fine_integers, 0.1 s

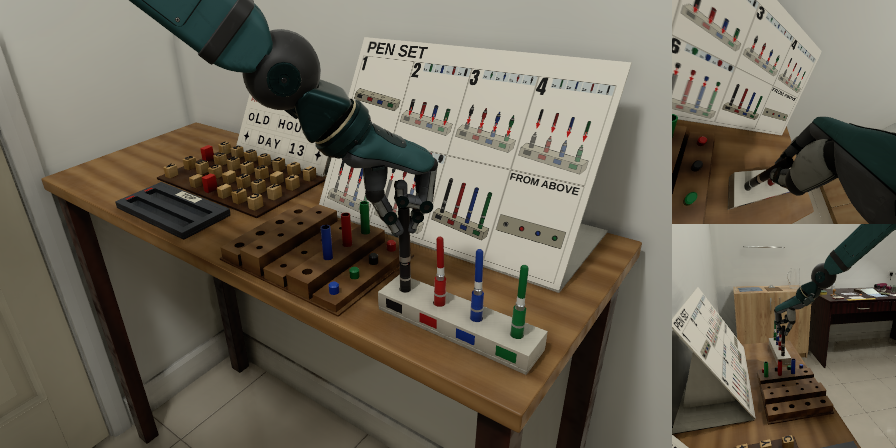R 657 -201 923, 5 -2 -100, 94 -34 6, 0, tips 15 39 123, 16 55 124, 6 45 62. Camera 322 -692 1257, 39 78 -48, 88 -48 -7
65663,-20089,92267,25338,17750,513,0,1515,3903,12321,1634,5500,12433,617,4532,6237

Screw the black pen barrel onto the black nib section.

65798,-20100,92058,25411,17798,513,0,1671,4781,12032,1761,4634,12129,612,4539,6237
